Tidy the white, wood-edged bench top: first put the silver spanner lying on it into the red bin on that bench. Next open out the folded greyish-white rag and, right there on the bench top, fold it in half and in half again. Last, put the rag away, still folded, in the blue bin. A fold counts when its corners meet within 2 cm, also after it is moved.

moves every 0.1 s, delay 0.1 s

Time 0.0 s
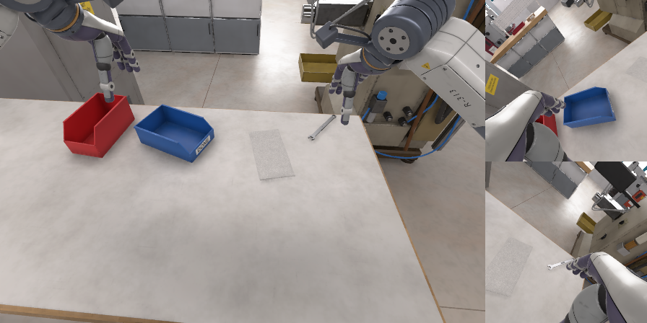C547 R556577360500600500508500600096t515488623i521606624m504606625r487607622l472604602e613566290 L441562359500600500491500400096t515512623i521394624m504394625r487393622l472396602e382559294

hold
B500499503
B500496511
B500492523
B500487535
B499483546
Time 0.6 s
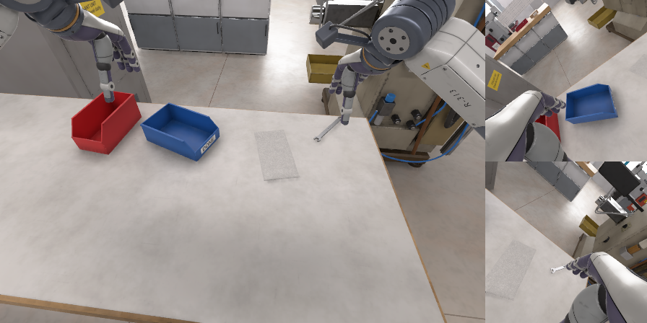C547 R556577360500600500508500600096t515488623i521606624m504606625r487607622l472604602e614566289 L441562359500600500491500400096t515512623i521394624m504394625r487393622l472396602e383559295

B498479556
B498477563
B497474569
B495472575
B492471578
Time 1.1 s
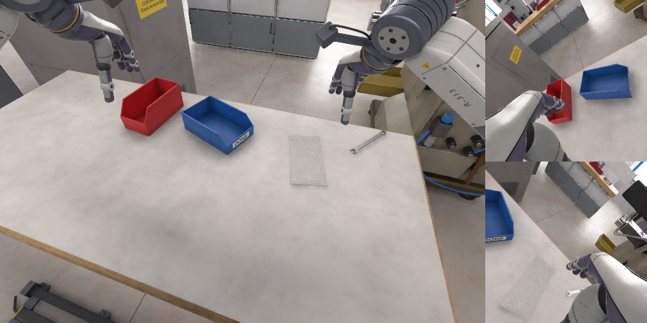C547 R556577360500600500508500600096t515488623i521606624m504606625r487607622l472604602e614566287 L441562359500600500491500400096t515512623i521394624m504394625r487393622l472396602e383559297

B490470581
B489470582
B488472579
B487475575
B486477570
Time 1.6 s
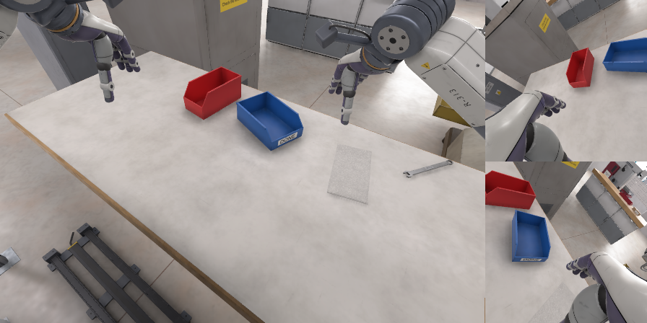C547 R556577360500600500508500600096t515488623i521606624m504606625r487607622l472604602e614566288 L441562359500600500491500400096t515512623i521394624m504394625r487393622l472396602e383559298

B487480563
B488484555
B489488546
B492491535
B495494523
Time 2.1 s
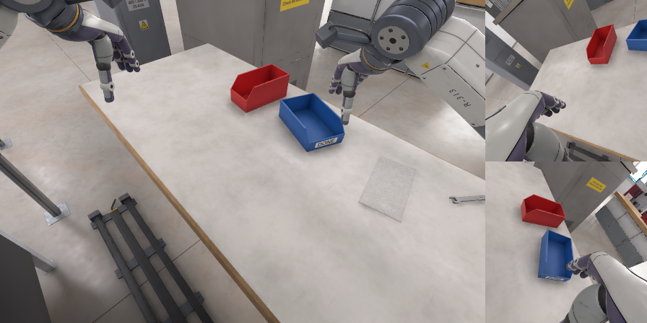C547 R556577360500600500508500600096t515488623i521606624m504606625r487607622l472604602e614566290 L441562359500600500491500400096t515512623i521394624m504394625r487393622l472396602e383559296

B497497511
hold
hold
hold
hold
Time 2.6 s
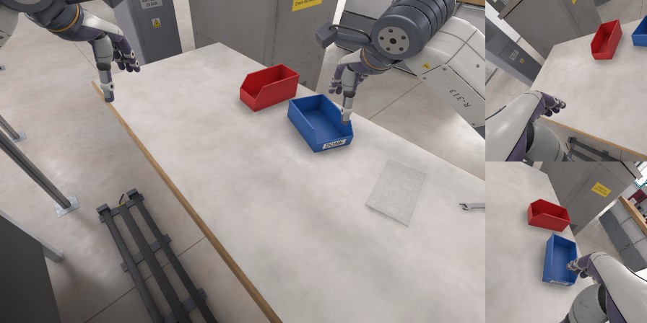C547 R556577360500600500508500600096t515488623i521606624m504606625r487607622l472604602e613566290 L441562359500600500491500400096t515512623i521394624m504394625r487393622l472396602e382559294

hold
Rm500497500
Ri498500500m500480498r500487501l500497502
Ri496500500m500453483r500460494l502476507
Ri495500500m502445459r502440468l506444494
Rm503462455r503450451l507440465
Ri498500500m502486468r503477455l504464454
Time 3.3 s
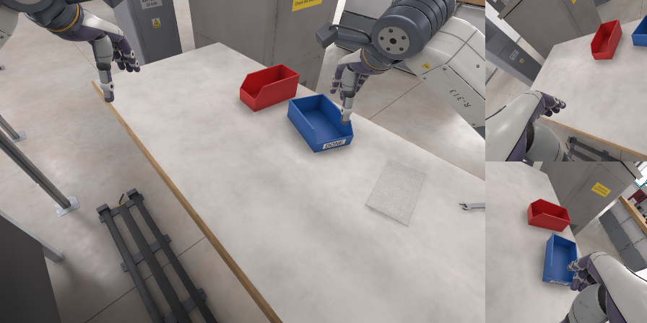C547 R556577360500600500508500600079t515488623i517606624m504558606r487563613l474574609e613566290 L441562359500600500491500400096t515512623i521394624m504394625r487393622l472396602e382559294

Rl501492468
Rl500501486
Rr500500497l501501494
Rr500500498
R499501500499500502500
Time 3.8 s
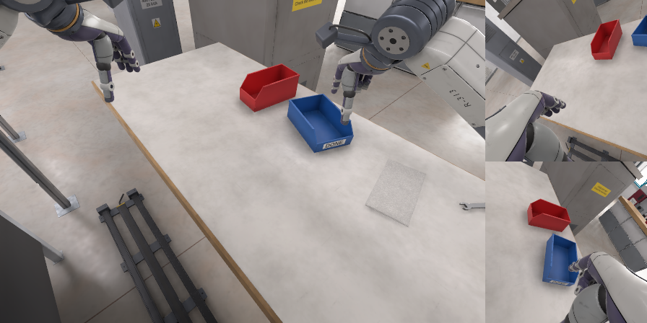C547 R556577360500600500509500600072t515488623i515605624m506544575r490540568l479539561e613566290 L441562359500600500491500400096t515512623i521394624m504394625r487393622l472396602e382559294

R497503499499500504500
R495505498498499506500e503502497
R493507497497499509500e504501496
R491507497495500512500e505502495
R489508496494500514500e506503494
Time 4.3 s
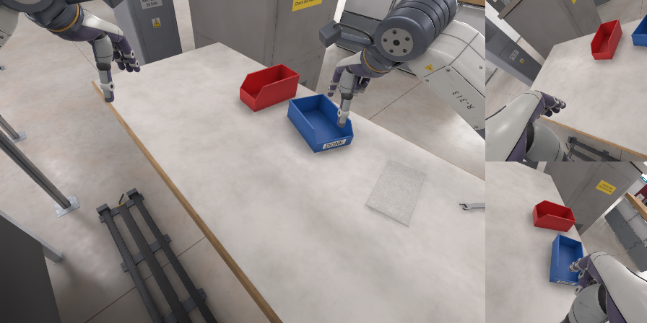C547 R554579359492600497508504600072t515488623i515606624m506544575r490540566l479539559e614567289 L441562359500600500491500400096t515512623i521394624m504394625r487393622l472396602e382559294

R488507495494500517500e506506493
R486507494493501520500e508506491
R485504494492502523500e508505491
R485501493490503525500e509505490
R485497493489504528500e509506489
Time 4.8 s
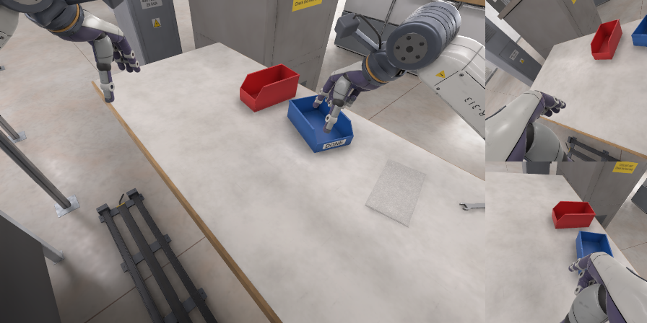C547 R545582356461591486505518598072t515488623i515606624m506544575r490540566l479539559e618569285 L441562359500600500491500400096t515512623i521394624m504394625r487393622l472396602e382559294

R487492495488506530500e510507487
R489487497487508532500e510507486
R493482499485510535500e511508484
R498477502484512536500e511507484
R506473507482514538500e512506482
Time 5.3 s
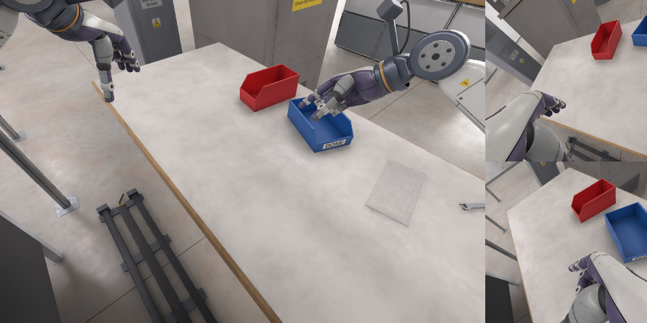C547 R537576354417551477500541591072t515488623i515606624m506544575r490540566l479539559e623572279 L441562359500600500491500400096t515512623i521394624m504394625r487393622l472396602e382559294

R514469512481516539500e511504483
R524467518480518541500e511504482
R535468523479519542500e511505481
R547470528477521543500e511504480
R559476531476523544500e511503479
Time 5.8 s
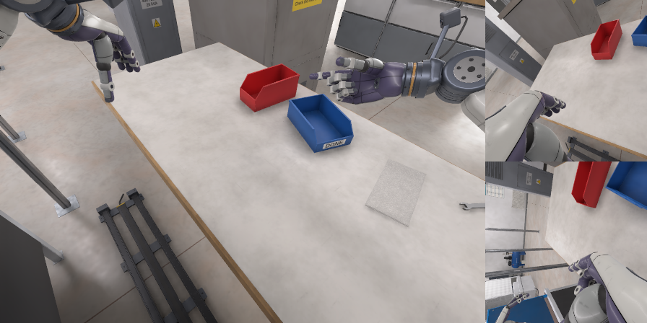C547 R546557362402478501486566574072t515488623i515606624m506544575r490540566l479539559e628575269 L441562359500600500491500400096t515512623i521394624m504394625r487393622l472396602e382559294

R570483532476524545500e511502477
R580492531476525544500e510501478
R588502528475526544500e509500480
R593513523476527545500e509499479
R596523517476527545500
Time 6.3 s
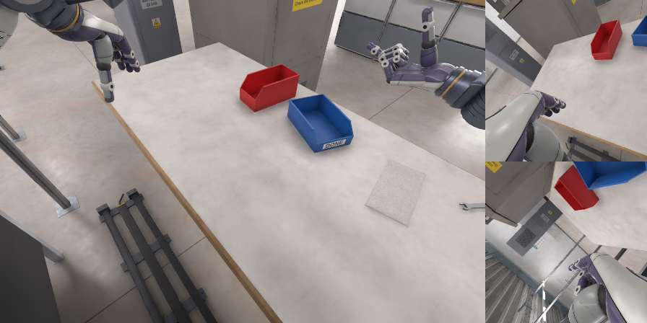C547 R586548380457430557457572555072t515488623i515606624m506544575r490540566l479539559e634575258 L441562359500600500491500400096t515512623i521394624m504394625r487393622l472396602e382559294

R599531510476528545500
R598536502478528545500
R593540494480529545500
R586542487482529546500e504494490
R580542480484529547500
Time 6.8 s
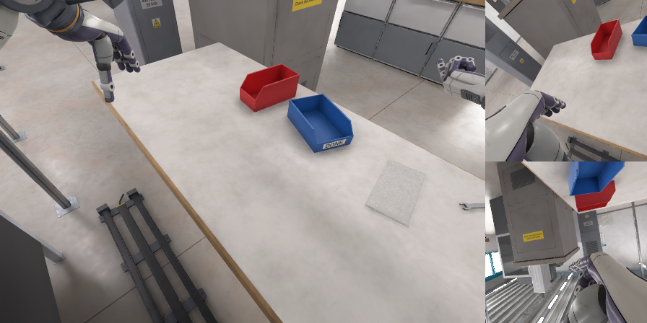C547 R640565384544461581435548558072t515488623i515606624m506544575r490540566l479539559e637572250 L441562359500600500491500400096t515512623i521394624m504394625r487393622l472396602e382559294

R571542474486529547500
R560536471489529545500
R549533469491529545500e502491499
R538529468493528543500e502490500
R528523469495527541500e502489501
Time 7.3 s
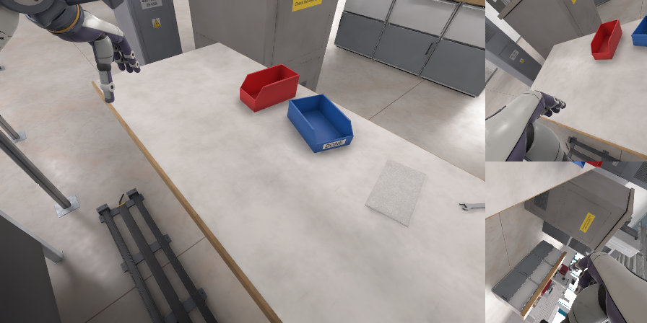C547 R677589369582535546448511585072t515488623i515606624m506544575r490540566l479539559e639569247 L441563359500600500491500400096t515512623i521394624m504394625r487393622l472396602e382559294

R520519471496526539500e501491502
R513514472497525537500e501492501
R506510476498522534500e500493499
R502506479499520531500e501493501
R499504482499517528500e501492501
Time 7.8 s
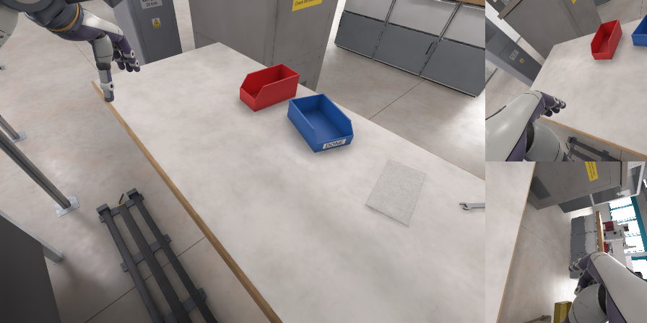C547 R686600352551586510490494599072t515488623i515606624m506544575r490540566l479539559e640564247 L441562359500600500491500400096t515512623i521394624m504394625r487393622l472396602e382559294

R497501485499514524500
R496499488499513521500
R496499490499510517500
R496498492499508514500
R497498494499506511500
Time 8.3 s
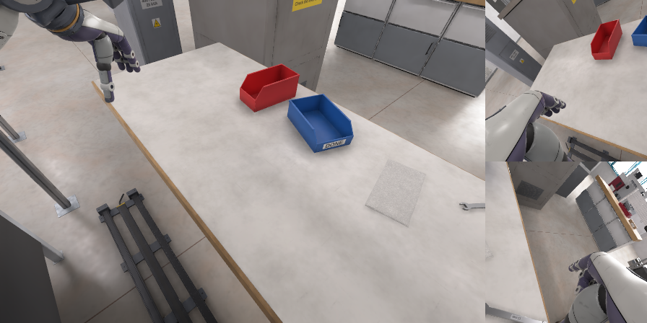C547 R683602345512599501519497598072t515488623i515606624m506544575r490540566l479539559e640562247 L441562359500600500491500400096t515512623i521394624m504394625r487393622l472396602e382559294

R498498497500504507500e500497499
R499499499500502504500
hold
hold
R500500500
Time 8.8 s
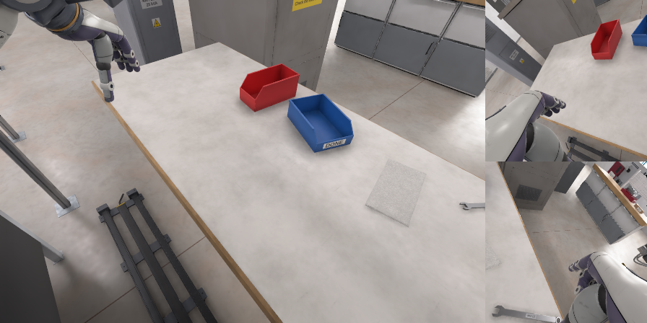C547 R681601343500600500525500597072t515488623i515606624m506544575r490540566l479539559e640560247 L441562359500600500491500400096t515512623i521394624m504394625r487393622l472396602e382559294

hold
R500501500 L500501500
R500505500e500504499 L500506500e500505500
R500513500e500512499 L500513500e500513500
R500520500e500520499 L500520500e500520500
R500526500e500524499 L500525500e500524499
R500527500e500523499 L500527500e499524498
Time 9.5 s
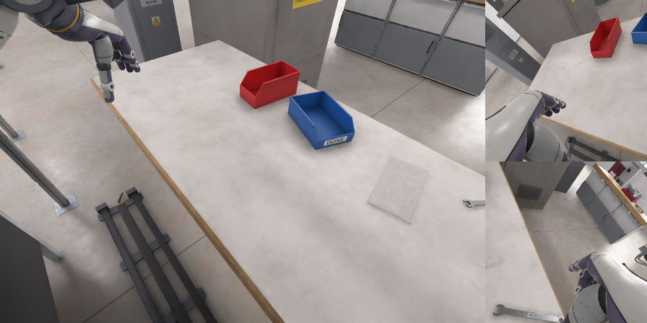C547 R681601343500600500525500597072t515488623i515606624m506544575r490540566l479539559e640560247 L441562359500600500491500400096t515512623i521394624m504394625r487393622l472396602e382559294

R500524500e500520500 L500524500e499521499
R500521500e500520500 L500521500e500520500
R500519500e500521500 L500520500e500521501
R500521500e500523500 L501521500e500522501
R500523500e500523500 L501522500e500523500
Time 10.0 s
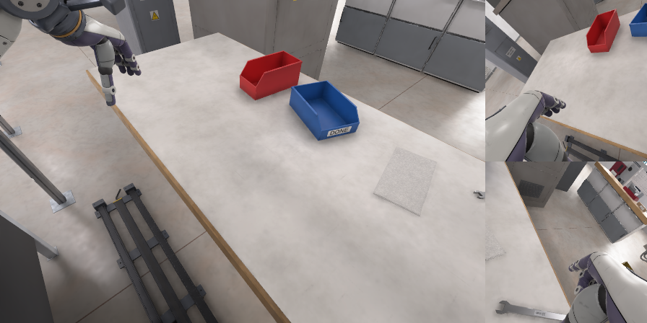C547 R681602343500600500525500597072t515488623i515606624m506544575r490540566l479539559e640561247 L441564359500600500491500400096t515512623i521394624m504394625r487393622l472396602e382560293

R500522500e500521500 L500521500e500521500
R500519500e500519500 L500519500e500519500
R500517500e500519500 L500518500e500519501
R500513500e500519500 L500513500e502517502
R500507500 L500507500
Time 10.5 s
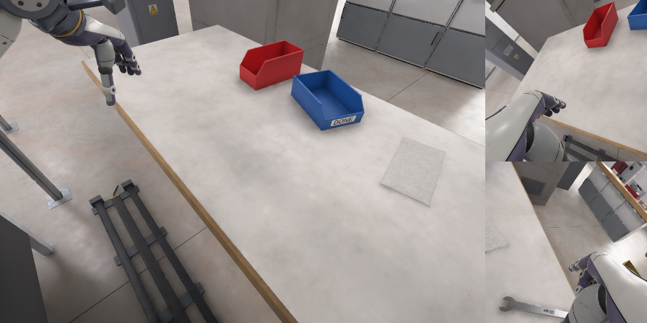C547 R681602343500600500525500597072t515488623i515606624m506544575r490540566l479539559e640561247 L441564359500600500491500400096t515512623i521394624m504394625r487393622l472396602e382560293

L500501500
hold
hold
hold
R502506500t500504501i500496501
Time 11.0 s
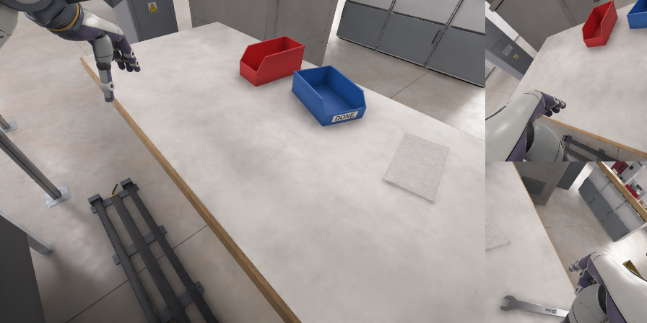C547 R681601343500600500525500597072t515488623i515606624m506544575r490540566l479539559e640560247 L441562359500600500491500400096t515512623i521394624m504394625r487393622l472396602e382559294

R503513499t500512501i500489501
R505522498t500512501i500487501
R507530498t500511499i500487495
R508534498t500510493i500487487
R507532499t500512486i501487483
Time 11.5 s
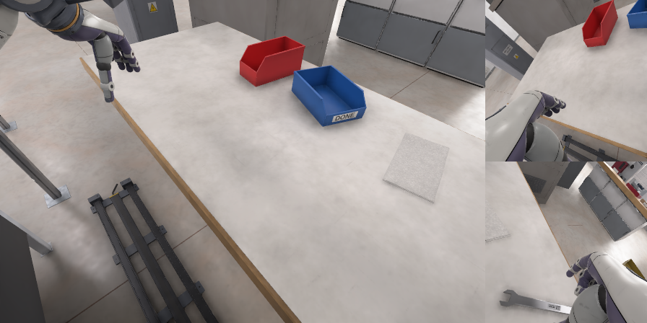C547 R683609342500600500525500597051t515501624i515590624m506544575r490540566l479539559e640563247 L441562359500600500491500400096t515512623i521394624m504394625r487393622l472396602e382559294

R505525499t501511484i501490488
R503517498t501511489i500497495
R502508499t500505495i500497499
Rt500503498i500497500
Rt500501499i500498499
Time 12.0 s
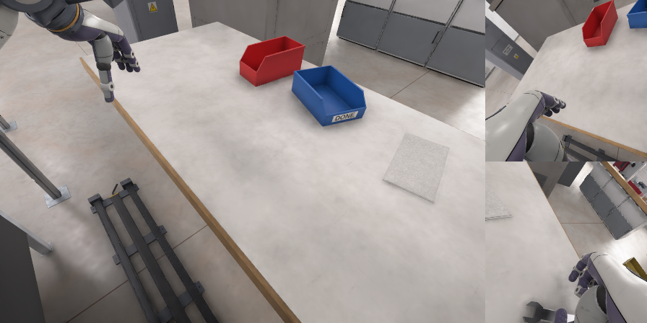C547 R686620341500600500525500597027t516518607i516576608m506544575r490540566l479539559e639566248 L441562359500600500491500400096t515512623i521394624m504394625r487393622l472396602e382559294

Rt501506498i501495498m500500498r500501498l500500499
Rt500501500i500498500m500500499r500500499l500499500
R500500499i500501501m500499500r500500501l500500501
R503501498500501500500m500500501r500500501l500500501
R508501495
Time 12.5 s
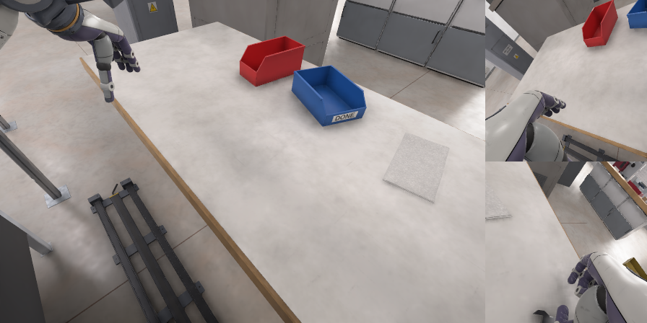C547 R686620341500600500525500597022t516521606i517572607m506544574r490540566l479539559e639566248 L441562359500600500491500400096t515512623i521394624m504394625r487393622l472396602e382559294

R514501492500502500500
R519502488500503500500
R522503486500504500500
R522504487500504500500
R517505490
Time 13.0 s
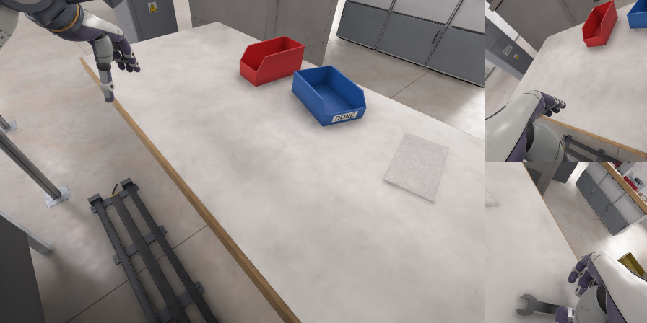C547 R693621337500600500529500596023t516520606i517574608m506544574r490540566l479539560e639567249 L441562359500600500491500400096t515512623i521394624m504394625r487393622l472396602e382559294

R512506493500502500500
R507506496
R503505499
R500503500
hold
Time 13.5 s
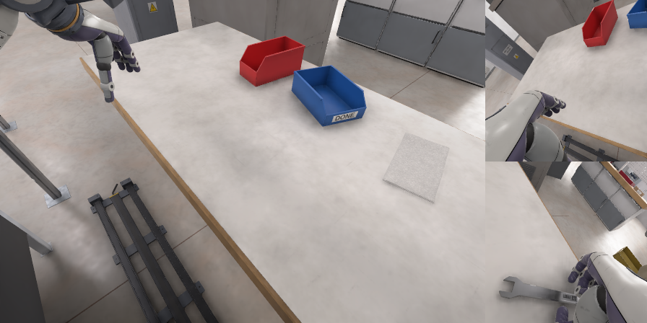C547 R699624333500600500532500595023t516520606i517574608m506544574r490540566l479539560e638568251 L441562359500600500491500400096t515512623i521394624m504394625r487393622l472396602e382559294

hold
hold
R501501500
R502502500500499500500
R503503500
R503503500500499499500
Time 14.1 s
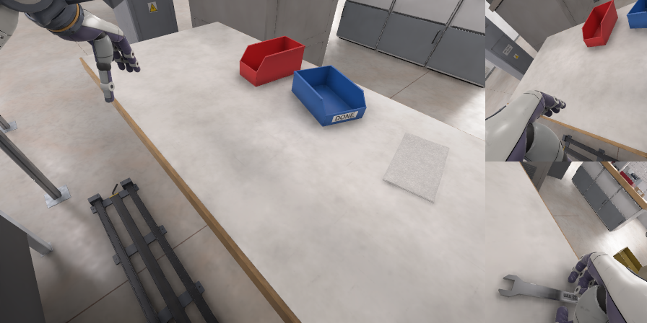C547 R699625333500600500532500595023t516520606i517573607m506544574r490540566l479539560e638568251 L441562359500600500491500400096t515512623i521394624m504394625r487393622l472396602e382559294

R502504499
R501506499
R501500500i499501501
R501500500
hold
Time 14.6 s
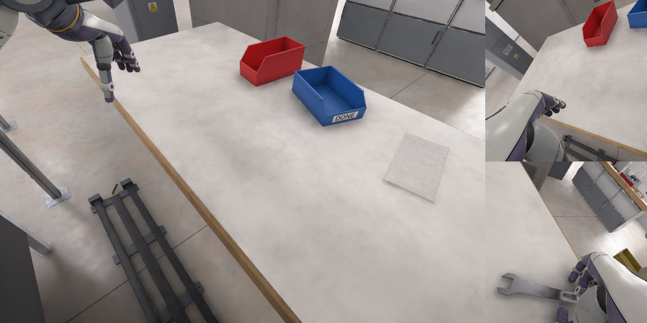C547 R700625333501600500531500595024t516520606i516574608m506544574r490540566l479539560e638569252 L441562359500600500491500400096t515512623i521394624m504394625r487393622l472396602e382559294

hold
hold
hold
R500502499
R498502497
